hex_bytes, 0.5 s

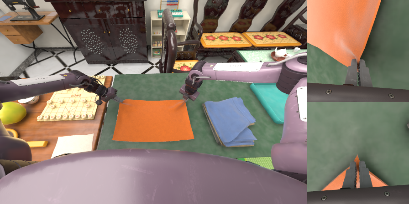R 229 602 402, 7 99 13, 76 3 -65, 6. L -231 603 388, 56 83 3, -83 56 -5, 3. Base. Head 2 58. Camera 1411, 0 85 53, 100 0 0

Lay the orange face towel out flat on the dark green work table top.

8A175991F7B17E97F9F4F6EE8898D782B81D7E8FAA800800800800800
